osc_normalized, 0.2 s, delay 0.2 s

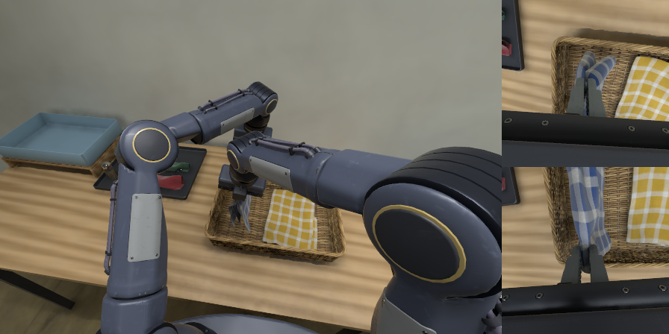R 432 99 220, 23 17 -96, 0 -99 -17, 10. L 608 100 220, 9 18 -98, 0 -98 -18, 3. Base. Head 8 45. Camera 54 12 725, 70 10 -71, 14 -99 0

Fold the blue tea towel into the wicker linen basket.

[0.001, 0.078, -0.070, 0.069, 0.000, -0.002, 0.90, 0.003, 0.077, -0.070, 0.070, -0.001, 0.004, 1.00, 0.000, 0.000, 0.000, 0.000, 0.000]
